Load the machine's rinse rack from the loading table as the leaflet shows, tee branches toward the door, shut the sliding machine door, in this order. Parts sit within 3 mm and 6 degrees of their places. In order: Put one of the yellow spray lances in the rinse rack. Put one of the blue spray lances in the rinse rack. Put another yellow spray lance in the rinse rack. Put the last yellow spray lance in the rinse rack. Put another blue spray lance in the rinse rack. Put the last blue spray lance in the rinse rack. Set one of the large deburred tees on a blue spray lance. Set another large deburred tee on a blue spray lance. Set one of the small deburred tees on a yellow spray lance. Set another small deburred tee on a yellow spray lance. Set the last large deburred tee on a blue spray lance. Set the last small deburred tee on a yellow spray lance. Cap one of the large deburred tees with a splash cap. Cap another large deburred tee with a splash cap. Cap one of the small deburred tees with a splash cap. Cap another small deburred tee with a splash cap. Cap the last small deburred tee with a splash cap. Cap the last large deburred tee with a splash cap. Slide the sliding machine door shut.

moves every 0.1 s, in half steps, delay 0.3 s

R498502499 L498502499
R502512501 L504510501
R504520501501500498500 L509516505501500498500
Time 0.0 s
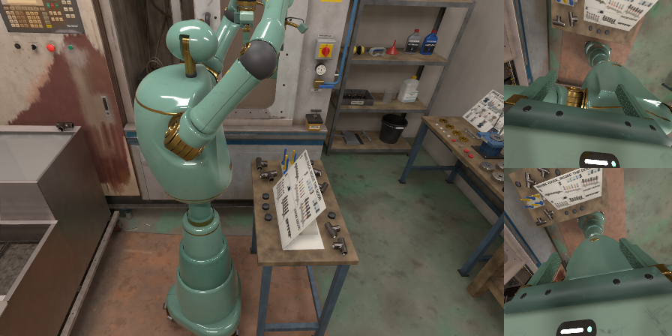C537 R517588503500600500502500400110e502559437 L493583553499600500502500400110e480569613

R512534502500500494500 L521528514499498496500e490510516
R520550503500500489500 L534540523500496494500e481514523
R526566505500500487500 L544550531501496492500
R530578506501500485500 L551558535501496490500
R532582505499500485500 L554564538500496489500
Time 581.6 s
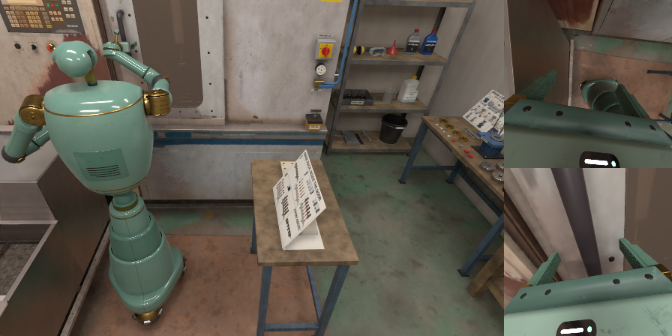C537 R321627706499508600600499501110e383660639 L278738610503594533600501491110e229709542

R506508436e490528492
R510512431498502499500
R520518439496500501500
R531526449494500500500
R545536463489502500500e508544488
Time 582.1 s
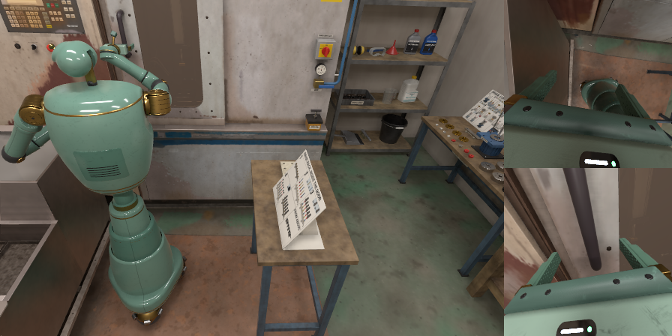C537 R321627695497508600600499503110e381665638 L278738610503594533600500491110e229709542

R552544472487502500500
R560548481485500499500
R563550484485500499500
R565552485485500501500
R564552487483500500500
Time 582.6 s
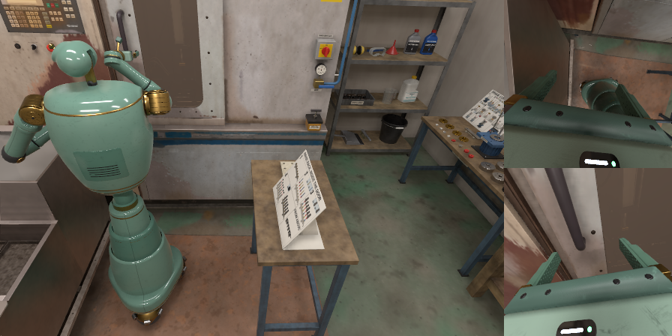C537 R330633682497515599600499503110e382677634 L278738610503594533600500491110e229709542

R564552487484500498500e524546479
R567554486485500499500
R566556487483500500500
R562558488483500500500
R559560489484500498500e526540469
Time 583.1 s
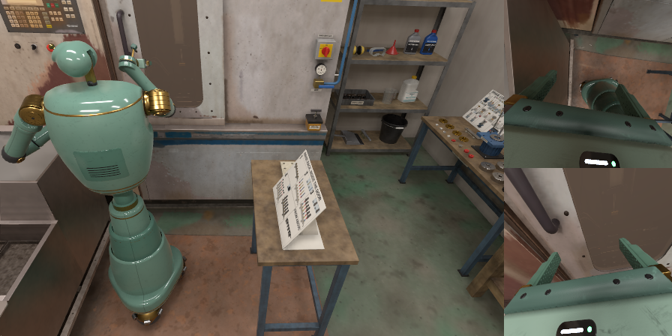C537 R346645679495528596600499505110e388691629 L278738610503594533600500491110e229709542

R558562491484500498500
R558564493481500500500
R555566494481500500500e530532468
R553566495482500498500
R554566496482500498500
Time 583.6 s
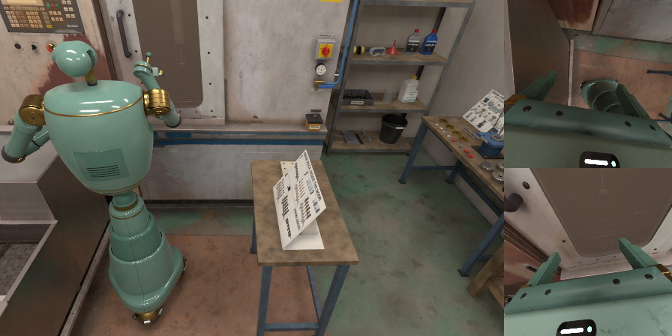C537 R362659676494542591600499507110e396702621 L278738610503594533600500491110e229709542

R557568495481500500500
R558568493481500500500
R553566494484498498500e551518463
R553564495484498498500
R548558496484500498500
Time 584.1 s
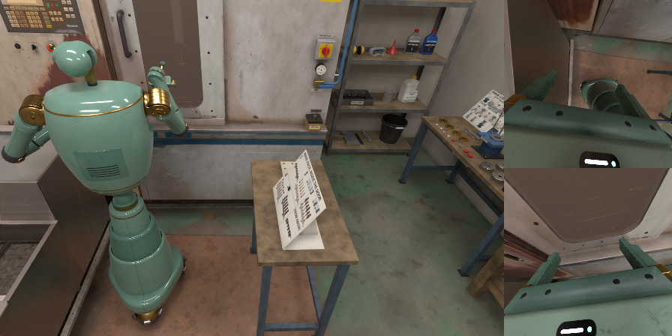C537 R379677675494558581600500508110e406711612 L278738610503594533600500491110e229709542

R542552496485500499500
R529538497490500499500
R518526498494500500500
hold
R502508501
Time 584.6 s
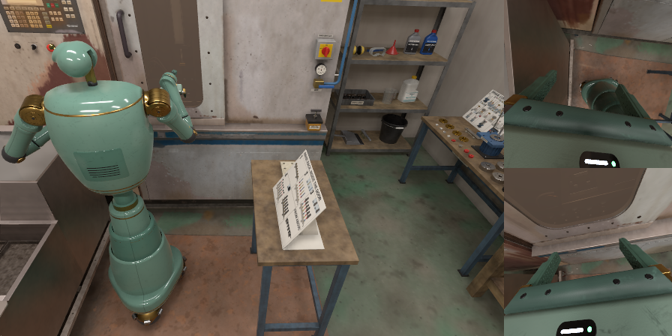C537 R391691674494569572600500509110e418714603 L278738610503594533600500491110e229709542

hold
hold
hold
hold
hold
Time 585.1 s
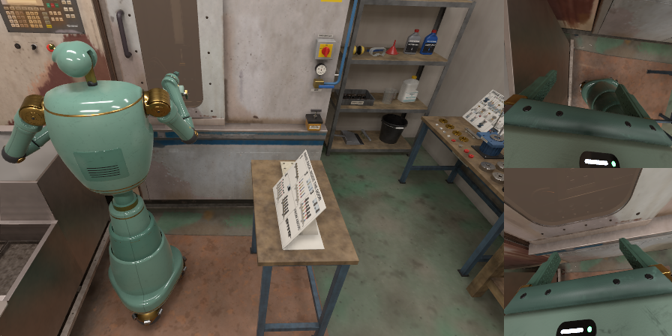C537 R393693674493570571600500509110e420715601 L278738610503594533600501491110e229709542

hold
hold
hold
hold
hold
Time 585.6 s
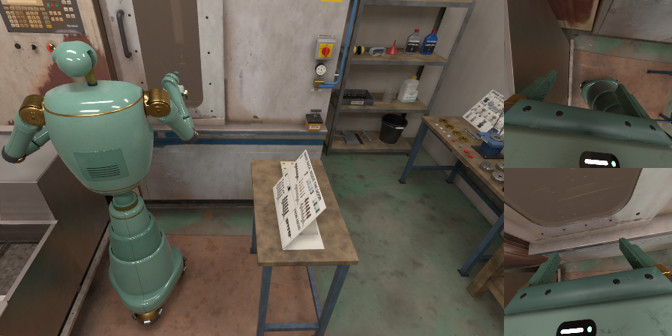C537 R393693674493570571600500509110e420715601 L278738610503594533600501491110e229709542

done
